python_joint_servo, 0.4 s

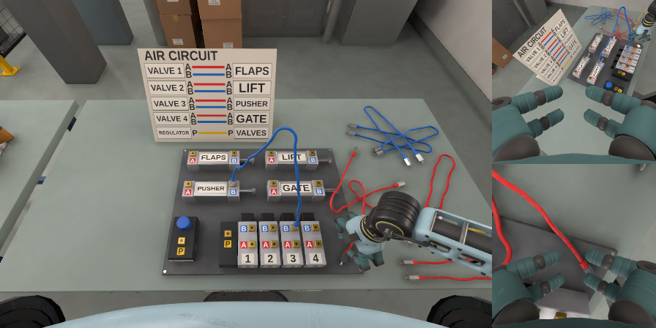R joints -3 73 -40 131 -134 73 36, 274 -276 850, 0 -1 -100, -95 -31 0, 27, tips 19 -22 109, 19 21 109, -19 21 109, -19 -21 109. L joints 59 120 -51 114 149 -66 19, 382 382 1241, 45 -60 -66, -86 -50 -13, 26, tips 19 21 109, 19 -21 109, -19 -21 109, -19 21 109. Torso joints 792. Base. Head 0 57. Camera 121 1 1479, 54 0 -84, 0 -100 0
right.servo_j([-0.050, 1.267, -0.700, 2.284, -2.332, 1.268, 0.630])
right.gripper.move(0.027)
right.move_thumb(0.019, -0.022, 0.109)
right.move_index(0.019, 0.021, 0.109)
right.move_middle(-0.019, 0.021, 0.109)
right.move_ring(-0.019, -0.021, 0.109)
left.servo_j([1.029, 2.092, -0.889, 1.986, 2.603, -1.160, 0.336])
left.gripper.move(0.026)
left.move_thumb(0.019, 0.021, 0.109)
left.move_index(0.019, -0.021, 0.109)
left.move_middle(-0.019, -0.021, 0.109)
left.move_ring(-0.019, 0.021, 0.109)
torso.move(0.792)
base.move(0.000, 0.000, 0.000)
head.move(0.000, 0.997)

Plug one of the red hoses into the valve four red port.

right.servo_j([-0.033, 1.309, -0.742, 2.313, -2.368, 1.244, 0.371])
right.move_thumb(0.019, -0.021, 0.109)
left.move_index(0.019, -0.022, 0.109)
left.move_middle(-0.019, -0.022, 0.109)
left.move_ring(-0.019, 0.022, 0.109)
head.move(-0.002, 0.996)
